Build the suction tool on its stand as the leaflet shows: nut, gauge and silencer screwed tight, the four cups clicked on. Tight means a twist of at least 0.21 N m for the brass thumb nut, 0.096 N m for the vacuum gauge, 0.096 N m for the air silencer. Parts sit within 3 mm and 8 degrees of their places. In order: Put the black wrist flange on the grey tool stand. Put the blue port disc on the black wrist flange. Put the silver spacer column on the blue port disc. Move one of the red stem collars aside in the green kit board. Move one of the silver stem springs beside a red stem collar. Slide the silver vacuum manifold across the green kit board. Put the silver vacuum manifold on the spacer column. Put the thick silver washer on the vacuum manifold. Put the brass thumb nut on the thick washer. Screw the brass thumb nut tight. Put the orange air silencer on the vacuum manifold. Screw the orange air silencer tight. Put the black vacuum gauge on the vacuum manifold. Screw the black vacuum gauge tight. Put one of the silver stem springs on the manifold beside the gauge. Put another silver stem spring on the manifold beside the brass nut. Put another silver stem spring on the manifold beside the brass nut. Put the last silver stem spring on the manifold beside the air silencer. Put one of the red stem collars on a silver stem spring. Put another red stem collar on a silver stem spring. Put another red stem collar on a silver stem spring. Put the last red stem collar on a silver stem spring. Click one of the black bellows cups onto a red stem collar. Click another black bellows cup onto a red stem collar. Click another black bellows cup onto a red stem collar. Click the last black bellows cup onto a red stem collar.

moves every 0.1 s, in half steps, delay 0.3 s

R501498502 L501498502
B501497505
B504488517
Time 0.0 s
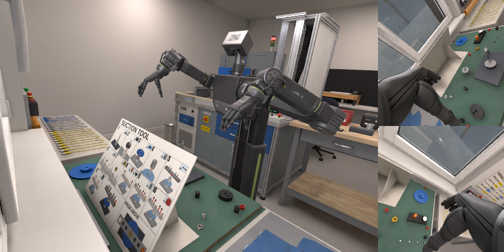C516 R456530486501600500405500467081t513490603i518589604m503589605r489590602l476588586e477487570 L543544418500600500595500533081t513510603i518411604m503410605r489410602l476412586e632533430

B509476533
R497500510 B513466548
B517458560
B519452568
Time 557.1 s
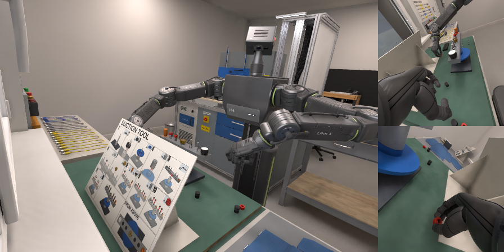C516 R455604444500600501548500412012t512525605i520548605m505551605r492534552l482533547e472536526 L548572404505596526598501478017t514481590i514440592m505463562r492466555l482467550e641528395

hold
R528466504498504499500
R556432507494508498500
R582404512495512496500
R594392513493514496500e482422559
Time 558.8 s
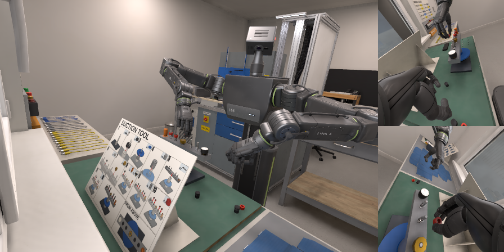C516 R503562448499600500518500402012t512525605i520548605m505551605r492534552l482533547e471497538 L548572404505596526598501478017t514481590i514440592m505463562r492466555l482467550e641528395

hold
hold
hold
R499502504
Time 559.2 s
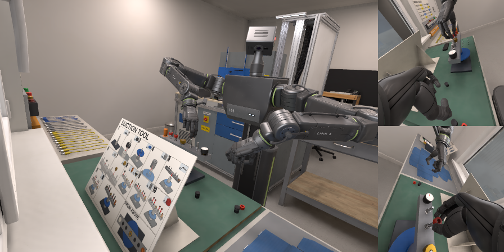C516 R507563449500600500516500401012t512525605i520548605m505551605r492534552l482533547e472496536 L547572404505596526598501478017t514481590i514440592m505463562r492466555l482467550e641528395

R499506504
R499510504
R501510502
R501508502
R501508502
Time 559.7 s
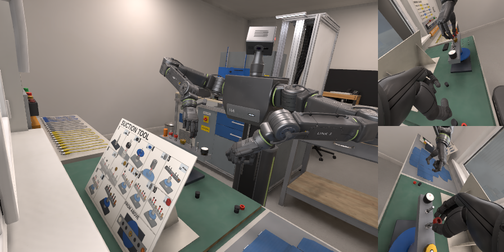C516 R507564449501600500516500401012t512525605i520548605m505551605r492534552l482533547e472497536 L548572404505596526598501478017t514481590i514440592m505463562r492466555l482467550e641528395

R501508504
Rt502506499r500500499
R501506504
R501506502t500504499i499497499
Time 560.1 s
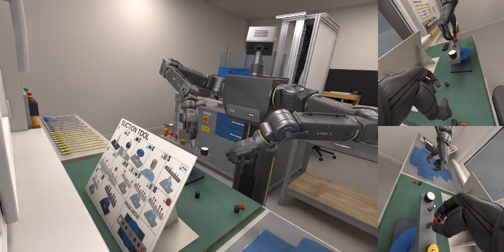C516 R507566449501600500516500401012t512525605i520548605m505551605r492534552l482533547e471497536 L548572404505596526598501478017t514481590i514440592m505463562r492466555l482467550e641528395

hold
hold
hold
hold
